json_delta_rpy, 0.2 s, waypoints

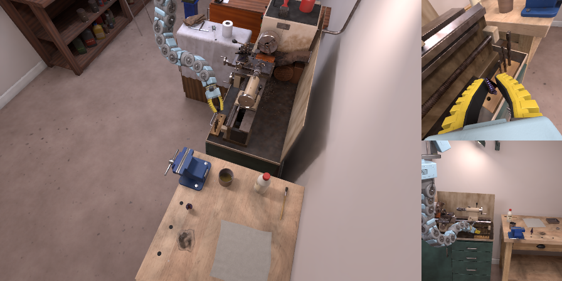R 684 -20 39, 81 -17 -56, -21 -98 0, 17. Base. Camera 1372 -533 1117, -43 29 -86, 55 83 0

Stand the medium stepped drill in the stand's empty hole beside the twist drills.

{"arm": {"position": {"x": 15.3, "y": -4.2, "z": -5.0}, "rotation": {"roll": 0.4, "pitch": 0.3, "yaw": -0.7}, "grip": 0.14}, "base": {"forward": -0.2, "left": 0.4, "turn_left": 0.0}}
